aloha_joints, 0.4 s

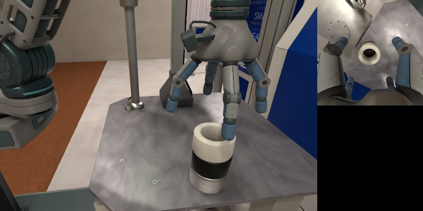R joints 27 -5 32 69 0 79 -102, 634 -243 208, 1 0 -100, 18 98 0, 159, tips 0 -89 157, 89 0 158, 0 89 158, -88 0 157. Torso joints 530. Camera 477 -564 380, 11 88 -45, 99 -13 -1
[0.464, -0.089, 0.553, 1.200, 0.007, 1.382, -1.777, 0.99, 0.000, -0.089, 0.157, 0.089, 0.000, 0.158, 0.000, 0.089, 0.158, -0.088, 0.000, 0.157, 0.530]

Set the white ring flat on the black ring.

[0.471, -0.101, 0.381, 1.331, 0.008, 1.428, -1.773, 1.00, 0.000, -0.094, 0.157, 0.094, 0.000, 0.158, 0.000, 0.094, 0.158, -0.094, 0.000, 0.157, 0.530]
